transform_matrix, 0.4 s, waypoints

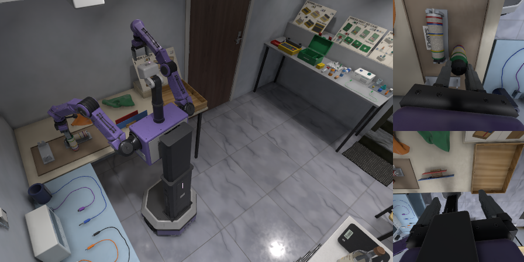R 534 -243 525, 0 0 -100, 0 -100 0, 94. L 536 410 173, 0 0 -100, -95 31 0, 34. Base. Camera -757 579 1372, 44 -51 -73, -71 -70 6
right matrix: 1.000 0.001 0.002 0.534 0.001 -1.000 0.001 -0.243 0.002 -0.001 -1.000 0.525; gripper: 0.094
left matrix: -0.313 -0.950 0.005 0.536 -0.950 0.313 0.002 0.410 -0.004 -0.004 -1.000 0.173; gripper: 0.034
base: 0.000 0.000 0.000

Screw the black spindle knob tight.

right matrix: 1.000 0.001 0.002 0.535 0.001 -1.000 0.000 -0.242 0.002 0.000 -1.000 0.525
left matrix: -0.995 -0.100 0.003 0.536 -0.100 0.995 0.004 0.411 -0.004 0.003 -1.000 0.169; gripper: 0.024
